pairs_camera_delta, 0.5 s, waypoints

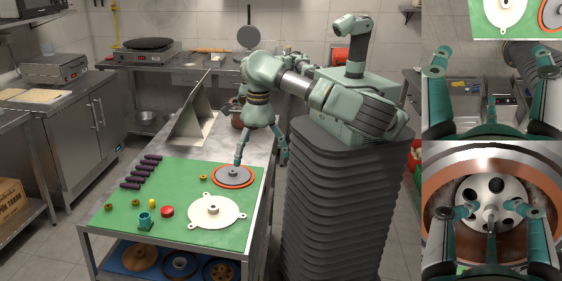R 191 -160 1809, 1 89 46, 84 24 -49, 49, tips 0 -32 146, 28 16 147, -29 16 146. L 129 29 967, 3 89 46, -26 -44 86, 142, tips 0 82 147, 71 -41 147, -71 -41 147. Base. Camera 779, -3 -89 -46

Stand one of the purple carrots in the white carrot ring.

R: position x=-8 y=-61 z=-53 rotation rx=+0.0 ry=-1.8 rz=+0.0 grip=-11 thumb thumb_x=+0 thumb_y=+4 thumb_z=+0 index index_x=-5 index_y=-3 index_z=+0 middle middle_x=+4 middle_y=-2 middle_z=+0 | L: position x=+0 y=+0 z=+0 rotation rx=-0.1 ry=+0.0 rz=+0.0 | base forward=+0 left=+0 turn_left=+0.0
